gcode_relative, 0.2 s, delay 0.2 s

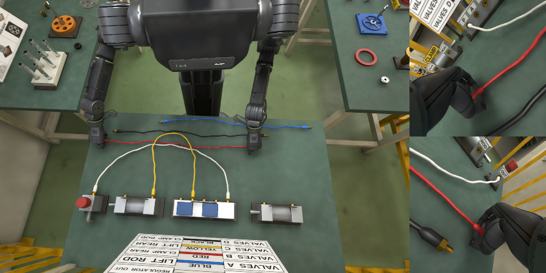R 201 -474 3, -1 -11 -99, 100 -10 0, 4, tips 15 27 90, 15 49 91, 5 38 53, -8 35 48, -18 35 43. L 270 203 4, 1 10 -99, -100 8 0, 3, tips 15 -27 90, 15 -49 91, 5 -38 53, -8 -36 47, -18 -34 43. Base. Camera 546 -10 950, -34 1 -94, 5 100 -1

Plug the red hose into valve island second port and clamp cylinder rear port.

T1 G91 G1 X-18.5 Y12.7 Z28.6 A0.0 B-0.2 C7.6 S0.0
T2 G91 G1 X-4.6 Y4.3 Z24.9 A0.0 B0.0 C-2.5 S0.0
